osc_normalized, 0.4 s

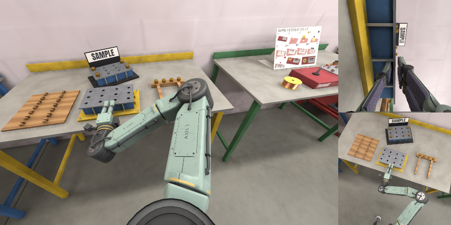R 719 297 905, 97 23 0, 0 0 100, 14. Base. Camera 239 2 1320, 73 2 -68, 3 -100 0

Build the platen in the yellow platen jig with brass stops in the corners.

[-0.125, -0.047, 0.184, 0.014, 0.000, -0.013, 0.40, 0.000, 0.000, 0.000]
